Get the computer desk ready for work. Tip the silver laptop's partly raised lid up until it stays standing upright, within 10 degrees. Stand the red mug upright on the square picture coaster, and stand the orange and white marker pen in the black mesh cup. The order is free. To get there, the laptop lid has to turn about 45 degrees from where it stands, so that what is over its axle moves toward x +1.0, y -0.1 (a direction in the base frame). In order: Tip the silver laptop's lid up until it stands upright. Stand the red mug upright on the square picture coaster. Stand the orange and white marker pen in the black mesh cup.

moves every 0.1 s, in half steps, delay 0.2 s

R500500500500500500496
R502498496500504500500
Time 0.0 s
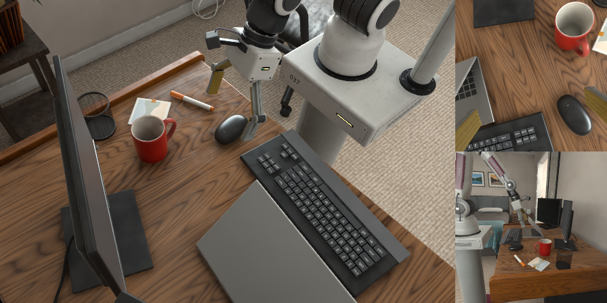C556 R511670385473593476454510588144

R505496491499508498486
R513492479495518497500
R521490469493526495476
R529488463491534495500
R531486459491536495490
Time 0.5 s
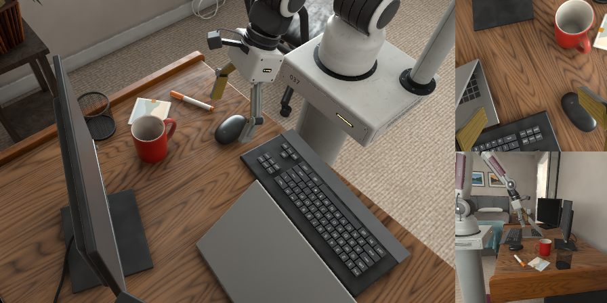C556 R512670383473593476461512591125

R531486459488536495500
R530488457488536495489
R530490457486538496500
R531490456486538496490
R531490456485538494500
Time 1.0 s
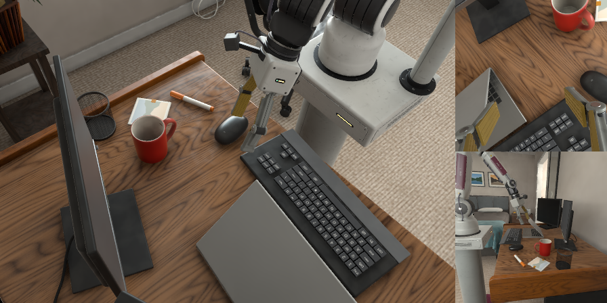C556 R519667373470592477489521597098

R531492456483536496489
R531492456483536496500
R531492456482538497490
R530492454481538495500
R529494453479538497489
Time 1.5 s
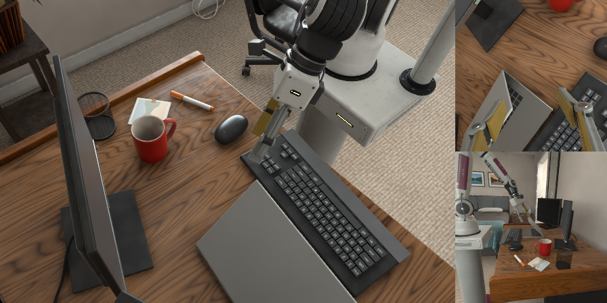C556 R526664363465590476518532593073

R527496454479538497500
R528498456476538496497
R528500456476538496500
R526502453475536495500
R522506451475538495500
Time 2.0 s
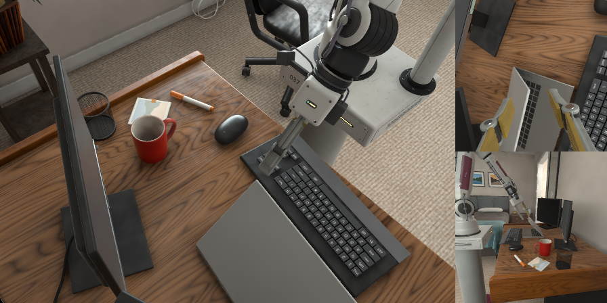C556 R533663353459587473545545577054

R516512453474538493500
R511514463478534495500
R502516475483526496500
R500510484489518496500
R499506493
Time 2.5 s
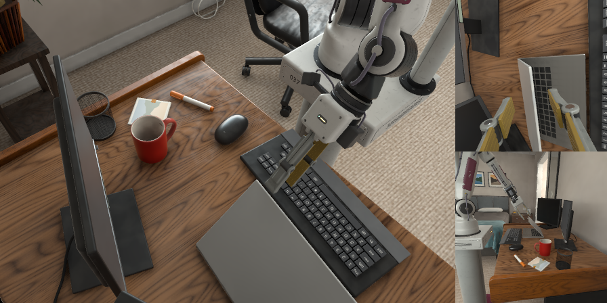C556 R537665343454583469566555551054

hold
hold
hold
R495506497
R486514493
R476528486
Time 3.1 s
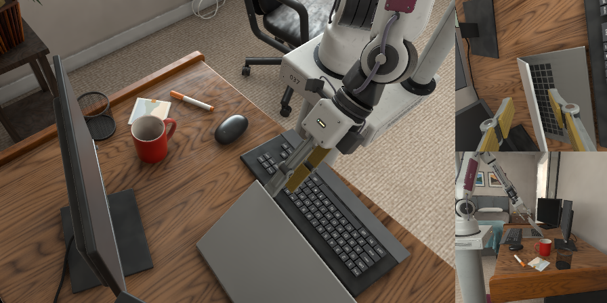C556 R537666342453583469569556545054

R468534483
R464532478
R464520478
R464498478500500500500
R466480478
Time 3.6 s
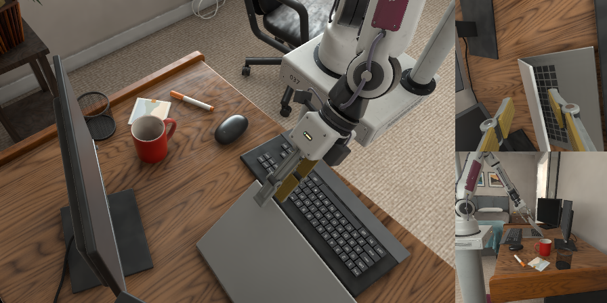C556 R531672338454583469569556546054

R461466475502500499500
R459462472
R453464469502500499500
R453466469502500499500
R449468467
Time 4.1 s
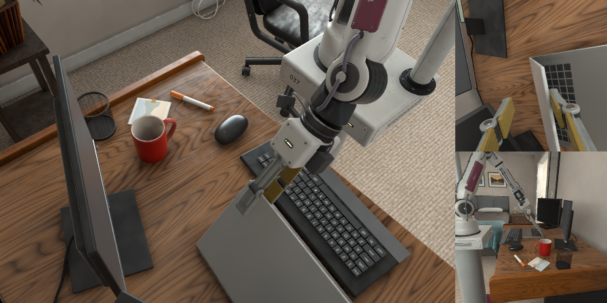C556 R523669333454584470570555546054

R448472465499500498500
R448476465499500498500
R447480464
R447486464502500499500
R448490465
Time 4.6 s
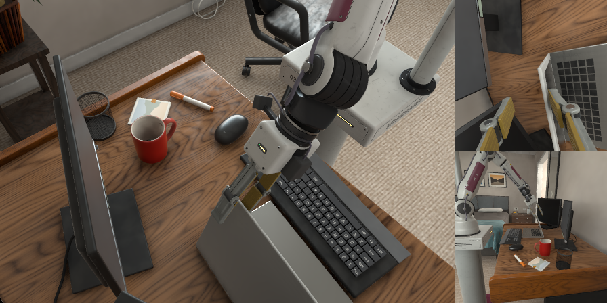C556 R512662326456585471571553547054

R459494472
R471496480
R484498490
hold
R497500500500500500500
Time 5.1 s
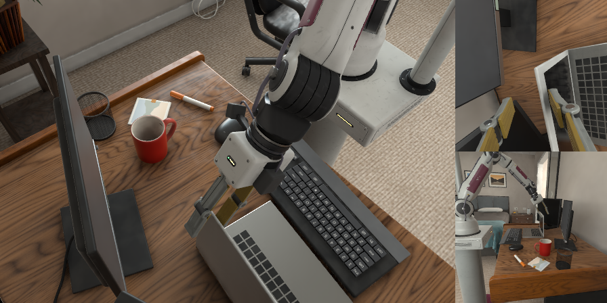C556 R502660319457586472572551547054

hold
hold
R500500500
R500498500
R504490502
R509478508
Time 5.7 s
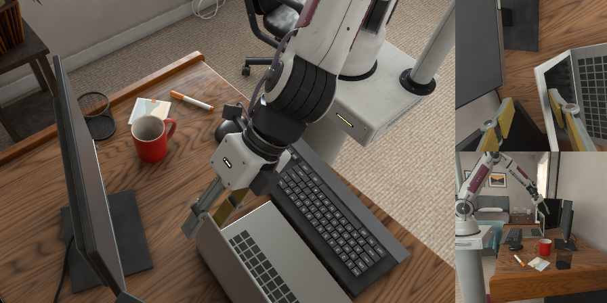C556 R501659319457586472572551547054

R518462522501496504500
R518452537505492509500
R507464565514480517500
R489486587523472525507
R472510607530466530500
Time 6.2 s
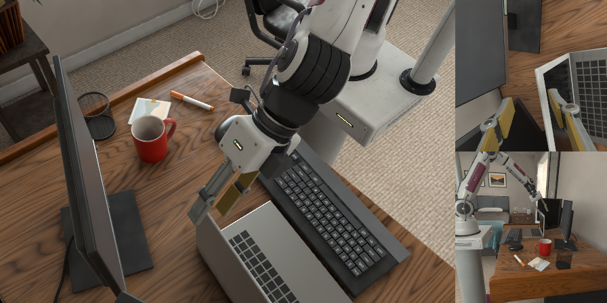C556 R504652323455585472568553551054

R464522610533464530517
R458532613536462527500
R456538610538462523526
R454544608537464519500
R454546608537466516510
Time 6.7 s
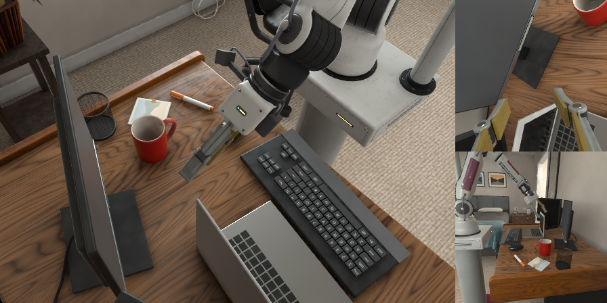C556 R497656347444580477538549579078

R454548608536468512500
R453550606535468510510
R451554603534468506500
R451558601534468503506
R450562593531470500500
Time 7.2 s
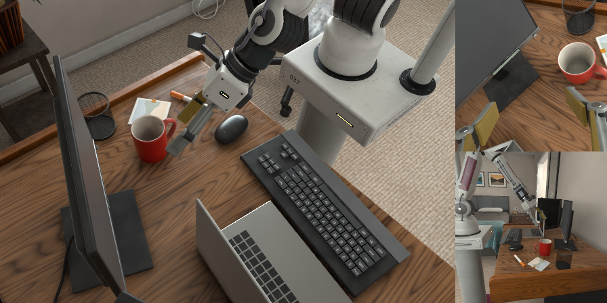C556 R486667372441579483509527596100

R452564586529472497500
R460558564523476496500
R470544543517482496500
R485526520509490498500
hold
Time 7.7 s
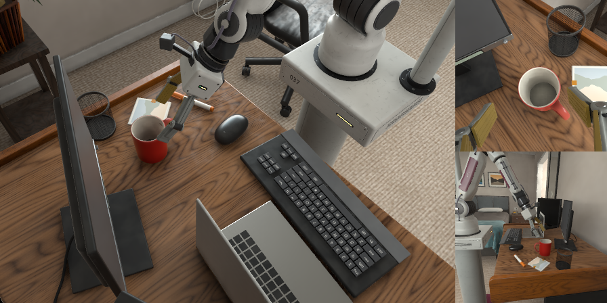C556 R475680391445583488486505599106

hold
hold
R494508499
R489522499502500499500
R480542498503500497500
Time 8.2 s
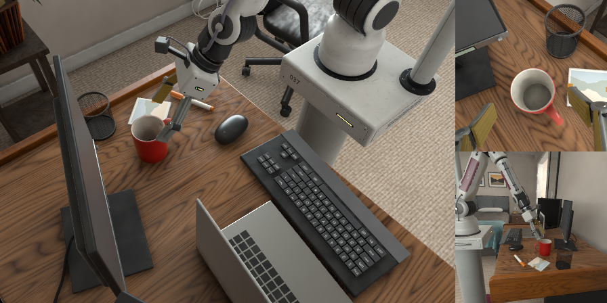C556 R474683393446584488483503598106

R475554498505502496500
R470562499505502496500
R471560496503502497493
R475554495
R479544494502500499491
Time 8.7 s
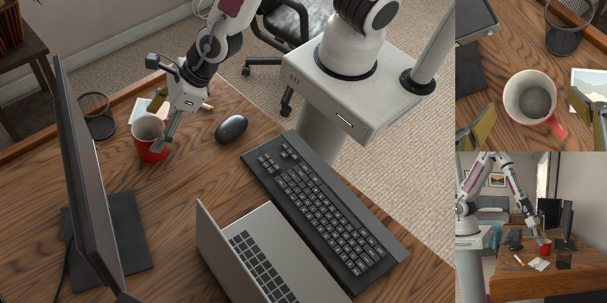C556 R469693392448585491484501599106

R486532496
R490518498
hold
hold
R500500500
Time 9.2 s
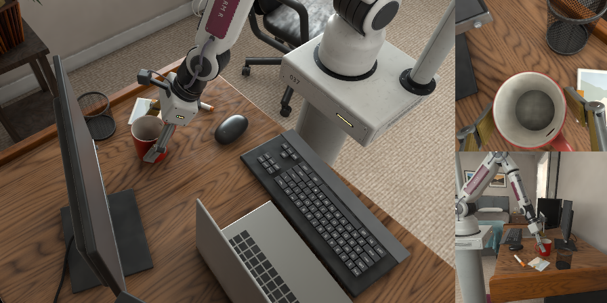C556 R465702392449586492484500599097

R500500500500502500460
R500500500500502500460
R500500500500500500460
hold
hold
hold
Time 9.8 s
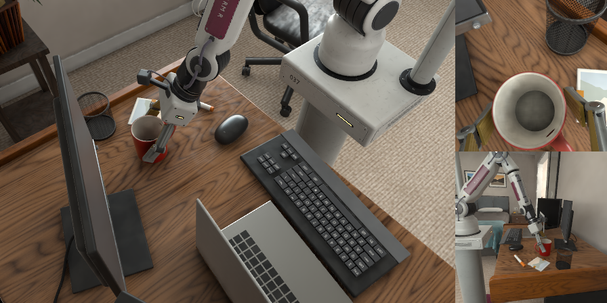C556 R465702392449586492485500599097

hold
hold
R500500500500500500460
R500500500500500500460
R500500500500500500490
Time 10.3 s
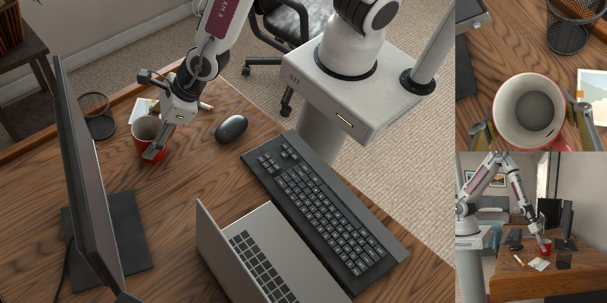C556 R465702392449586492484500599076

R500500500500500500490
R500500500500500500490
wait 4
R500490500
R499478506498500501500
R497460521497504503500
R493452545497510503500
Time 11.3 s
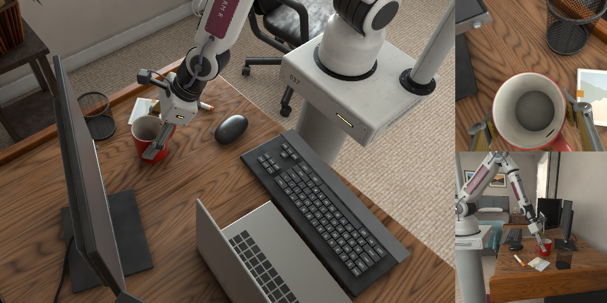C556 R465701392449586492484500599076

R489454574500518503500
R485468598501522502500
R483484611502526499500
R484496609502526499500
R488504588502522499500
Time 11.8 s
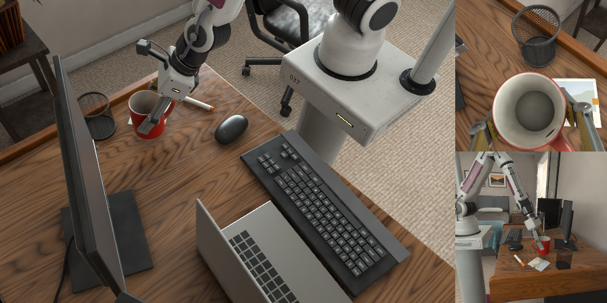C556 R463692406447585496495501600076

R493510563502516499500
R497508534
R499504514502504499500
R500500503
R500500500
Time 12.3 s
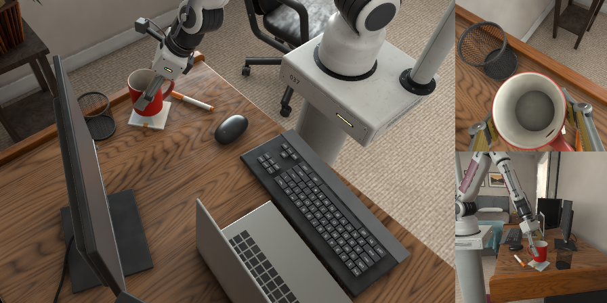C556 R460693422448586504508501600076

hold
hold
R500502500
R500508500
R500516500
R500522500
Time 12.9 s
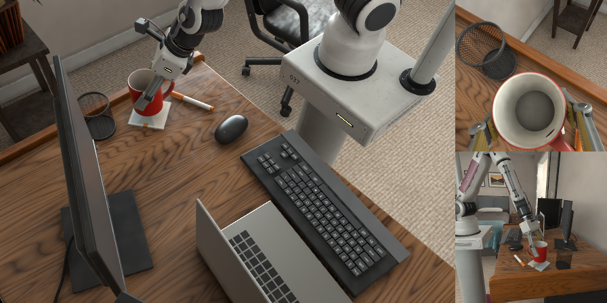C556 R460694422449586504509500600076

R500526500
R500526500
R500520500
R500514500502500499500
hold
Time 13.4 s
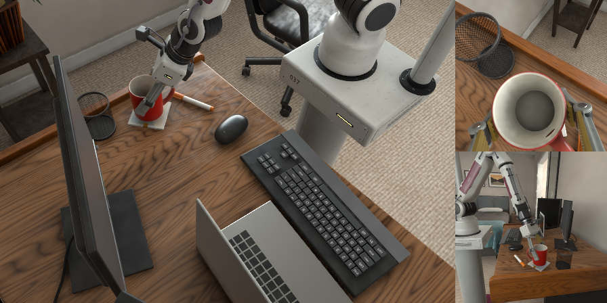C556 R460699422449586504509500600076

R500502500500500500530
hold
hold
hold
R500502500
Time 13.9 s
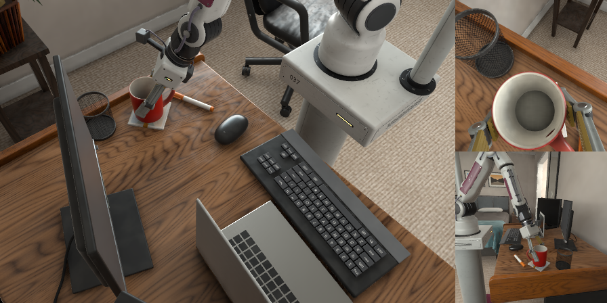C556 R460700422449586504509500600076

hold
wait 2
R504490499
R512478498
R522456498498500501500
R529444497498500504500
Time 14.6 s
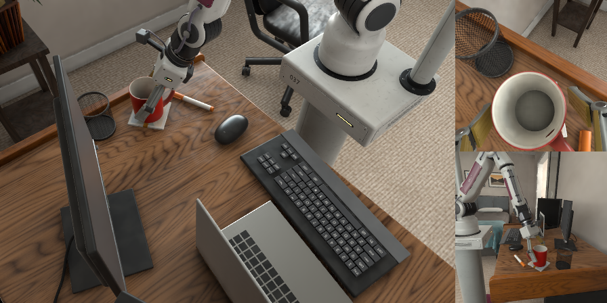C556 R460700422449586504509500600106

R538436499497502503500
R548442502497508500494
R562456506496514495500
R572474508496520493477
R577488511497522487500
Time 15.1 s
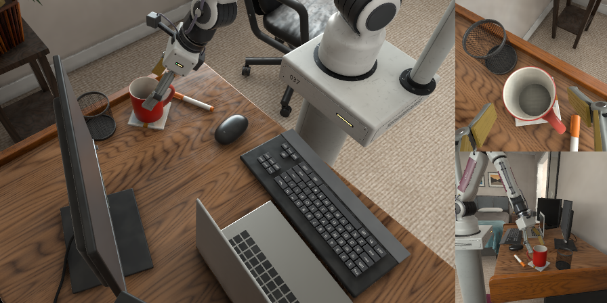C556 R467688422447585504510502599106

R578496513497522484481
R581502513495522481500
R586508512493524480478
R584516511492524481500
R582524508493522482483
